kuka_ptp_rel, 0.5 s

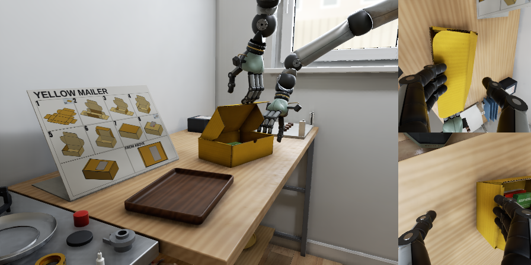R joints 76 17 -117 58 -39 22 52, 612 -59 903, -1 42 -91, 4 91 42, 106, tips 0 -63 145, 23 61 146, 0 60 147, -23 65 145. L joints 104 28 -123 97 -53 -11 -25, 628 151 1076, 38 -2 -93, 92 -6 38, 65, tips 0 42 145, 23 -41 147, 0 -41 147, -23 -41 147. Torso joints 917. Base. Camera 57 953 1138, 68 -71 -20, -72 -69 -1

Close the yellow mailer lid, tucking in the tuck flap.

R: PTP_REL {A1 0.00, A2 -0.03, A3 -0.03, A4 -0.10, A5 0.00, A6 0.09, A7 -0.02}
R: GRIP(108.1)
R: SET_middle({middle_x 0.0, middle_y 1.0, middle_z 0.2})
L: PTP_REL {A1 -3.09, A2 -0.06, A3 -0.44, A4 0.20, A5 0.68, A6 -1.30, A7 0.17}
L: GRIP(65.7)
